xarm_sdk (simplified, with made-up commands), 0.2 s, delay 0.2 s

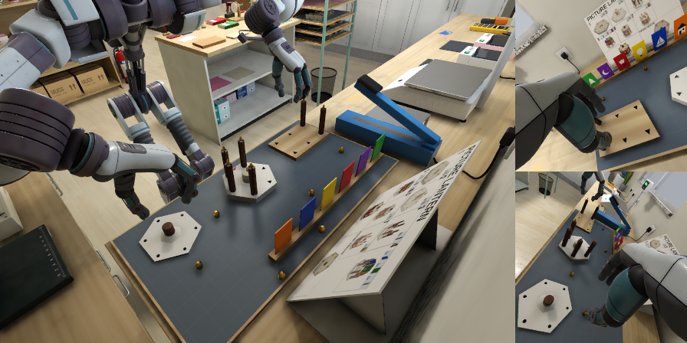R 742 -326 215, 0 0 -100, 17 99 0, 62, tips 21 17 153, 30 99 155, 5 99 155. L 599 225 187, 1 1 -100, -99 -12 -1, 43, tips 21 -26 153, 30 -89 154, 6 -89 154. Base. Camera 1161 -437 610, -57 49 -66, 70 71 -7
right.set_servo_cartesian([742.3, -325.9, 215.3, 179.9, 0.1, 170.2])
right.set_gripper_position(441)
right.move_thumb(21.1, 16.8, 153.2)
right.move_index(29.9, 99.0, 154.6)
right.move_middle(5.5, 98.8, 154.5)
left.set_servo_cartesian([598.9, 224.8, 186.8, -179.6, 0.7, -83.1])
left.set_gripper_position(305)
left.move_thumb(20.9, -26.3, 152.9)
left.move_index(29.8, -89.3, 154.5)
left.move_middle(5.8, -89.4, 154.5)
base.move(0.0, 0.0, 0.0)

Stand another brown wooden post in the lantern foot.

right.set_servo_cartesian([742.2, -326.0, 214.1, 180.0, 0.0, 170.2])
right.set_gripper_position(443)
right.move_thumb(21.1, 16.5, 153.2)
right.move_index(29.9, 98.4, 154.6)
left.set_servo_cartesian([594.3, 291.5, 180.5, -179.7, -0.2, -88.7])
left.move_thumb(21.1, -26.0, 153.0)
left.move_index(29.7, -88.6, 154.4)
left.move_middle(5.7, -89.5, 154.5)
base.move(0.0, -0.1, 0.0)
